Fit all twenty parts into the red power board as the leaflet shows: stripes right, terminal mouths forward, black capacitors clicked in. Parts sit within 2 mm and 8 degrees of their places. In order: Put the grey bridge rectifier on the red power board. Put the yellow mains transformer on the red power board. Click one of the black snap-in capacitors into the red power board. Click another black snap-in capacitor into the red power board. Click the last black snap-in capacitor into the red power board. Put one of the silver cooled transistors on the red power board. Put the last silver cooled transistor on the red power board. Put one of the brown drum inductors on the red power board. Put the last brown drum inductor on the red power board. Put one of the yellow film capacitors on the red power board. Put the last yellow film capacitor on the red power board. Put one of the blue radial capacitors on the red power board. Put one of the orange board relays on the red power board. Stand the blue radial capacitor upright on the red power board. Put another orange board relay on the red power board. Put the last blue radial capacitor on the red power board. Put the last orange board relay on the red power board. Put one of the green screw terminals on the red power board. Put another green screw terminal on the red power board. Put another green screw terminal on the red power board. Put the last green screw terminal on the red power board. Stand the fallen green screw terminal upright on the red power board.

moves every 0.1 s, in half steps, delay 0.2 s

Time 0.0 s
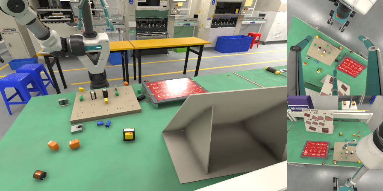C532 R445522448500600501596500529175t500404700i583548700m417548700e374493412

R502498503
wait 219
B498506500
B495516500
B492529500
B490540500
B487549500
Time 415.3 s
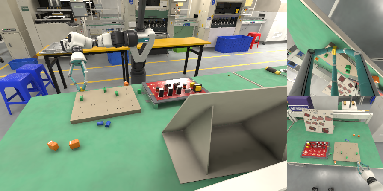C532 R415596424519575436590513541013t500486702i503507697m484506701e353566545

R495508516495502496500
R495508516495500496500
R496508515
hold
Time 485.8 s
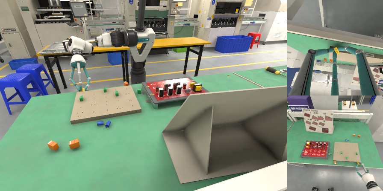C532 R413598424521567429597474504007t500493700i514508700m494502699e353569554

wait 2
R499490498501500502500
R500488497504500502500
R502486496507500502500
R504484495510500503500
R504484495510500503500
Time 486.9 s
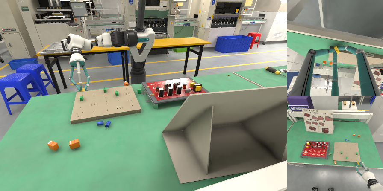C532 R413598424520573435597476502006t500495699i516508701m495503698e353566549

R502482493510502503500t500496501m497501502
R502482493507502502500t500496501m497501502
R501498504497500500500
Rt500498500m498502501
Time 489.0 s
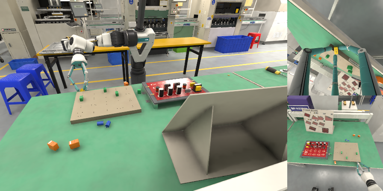C532 R414598424518570431593511536029t500481700i519511700m482511700e352566551

hold
Rt500504500i496498500m496502500
Rt500520496i477487491
hold
Rt500520495i478487490
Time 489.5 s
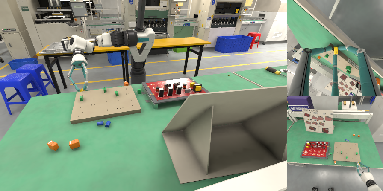C532 R414598424519570431591513538026t500481700i516509700m482510699e352566551

Rt500522492i479485490
Ri480484490
Ri480482490
hold
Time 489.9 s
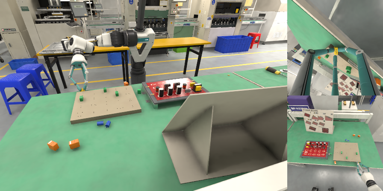C532 R414599424518570431592513538018t500493699i510510699m479512699e352566551

Ri480481489
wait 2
R506492501503500500500
R507490500506500501500
R507488500506500501500
R506488498507498502500
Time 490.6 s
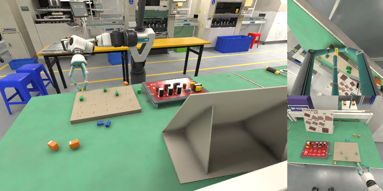C532 R414598424518570431592513538017t500494698i510510699m479512699e352566551

R508486497507498502500
R508484497508498501500
R508482497508500501500
R506482495507500502500
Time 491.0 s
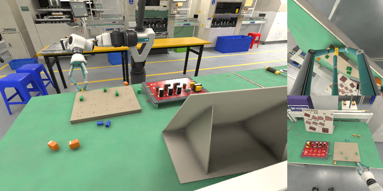C532 R414598424518573434591513539017t500495698i511511699m479512699e352564548

R508482494507500502500
R508480494507500502500
R508482494506500501500
R508482497506498501500
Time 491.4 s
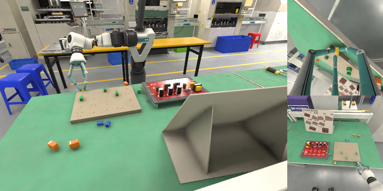C532 R414598424516577438591512539017t500496698i513512699m479512699e353563544

R508484497
R508484497503498500500
R508484497504500502500
R508484497504500502500
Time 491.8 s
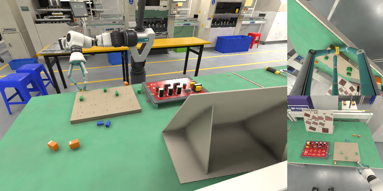C532 R414598423516579441591511540018t500497697i514512700m479512699e353562541

R508484497504500502500
hold
R506484498503500500500
R506484498503498500500
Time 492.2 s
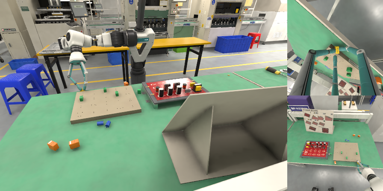C532 R414598423515581444591511540018t500498697i515512700m479512699e354561538

R508484497504498502500
R508484497504498502500
R508484497504500502500
R508484497503500500500
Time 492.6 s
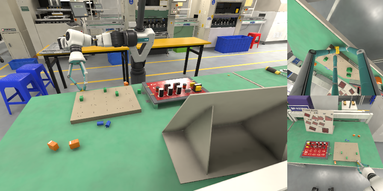C532 R414598423515583446591510540018t500498697i515512700m479512699e354560537

R506482498503500500500
R506482498504500502500
R508482497504498502500
R508482497504498502500
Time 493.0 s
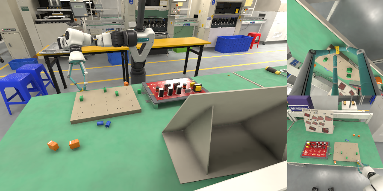C532 R414598423514585449591510540018t500498697i515512700m479512699e354560535

hold
R506484498503500500500
R506482498503500500500
R506482495504500502500
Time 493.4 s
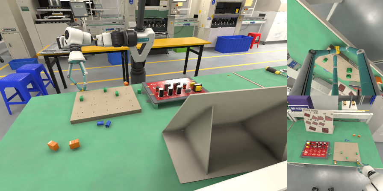C532 R414597423513586451591509541018t500498697i516512701m479512699e355559532

hold
hold
hold
hold
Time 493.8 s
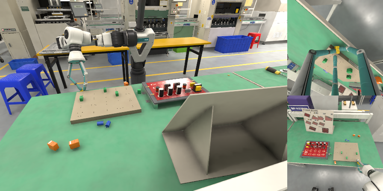C532 R414597423512588454591509541018t500499697i516512701m479512699e356558530

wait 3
Rm513492501
hold
Rm514492500
Rm509495498
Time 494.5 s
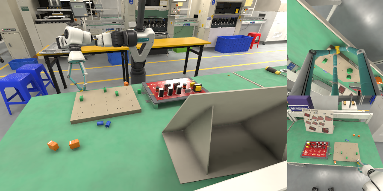C532 R414597423512588454591509541013t500499696i516512701m485509700e356558530

Rm515492496
Rm519490493
hold
R503486500
Rm507498497
Rm510497495
Rm513495493
Rm516494492
Rm519492492
Rm521491492
hold
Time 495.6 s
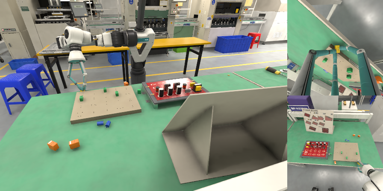C532 R414597422512588454591509541008t500500696i518512701m492504699e356558530

R503486500503500500500
hold
R503488500506498501500
R503488500506498501500
R503488500507500502500
R501486502507500502500m503500500
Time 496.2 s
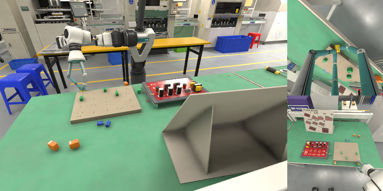C532 R415597422512588455591508541007t500500696i519512701m493503699e356557529

R501486502507500502500m505500500
Rm507499500
R503486500507500502500m510498498
Rt500512495m513497497
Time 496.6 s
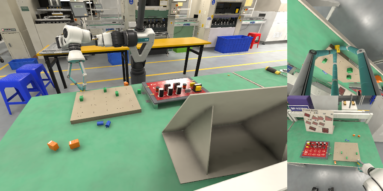C532 R414597422511590458591508541009t500500696i519512702m491504700e357557527

R503486500507500502500m515496495
R503488500
hold
R501488502
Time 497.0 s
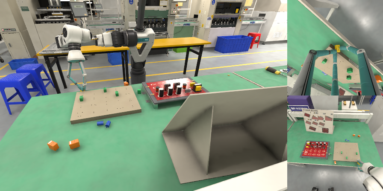C532 R415597422511591461591507542009t500501696i519513702m492504701e357556524

hold
hold
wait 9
R500494507486500498500t500506497i485489494m501499499
R498500514471500494500t500501500i500500499m500500501
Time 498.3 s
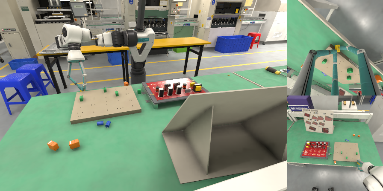C532 R415597422510592462591507542009t500501696i519513702m493504701e358555524

R497506522459500491500t500499500i501500500m499500500
R496510525456498487500t500498500i501500500m499501500e475544615
R498514524460498490500t500497500i501500500m499501499e482542607
R500512520469498491500t500497500i502501500m498502499
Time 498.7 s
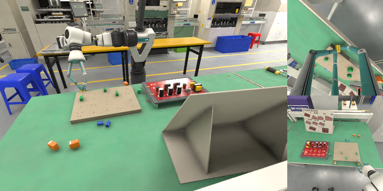C532 R414596422513584448591510540011t500500696i521514702m491505701e355558532

Rt500486502i505502499m491506499
Rt500477502i507503498m488509498
Rt500477502i504501498m489508498
R502500503499500498500t500491501i503500499m496503499
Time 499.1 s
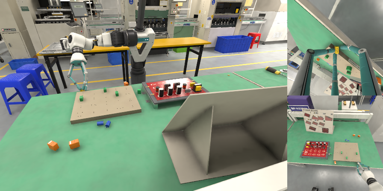C532 R414598424517574435591513539025t500489697i524515701m484509700e353564546

Rt500500501m501499500
hold
hold
R500492507t500501500i504500500
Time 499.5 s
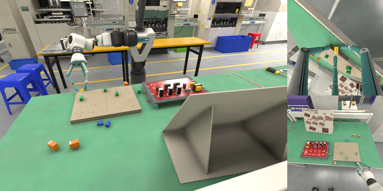C532 R414598424518573435591512539040t500475699i524515699m478513699e352564548

R497484512
R496474518
R495468521500498503500
R497472517503490510500i497500500
R500480510505478521500i496499500
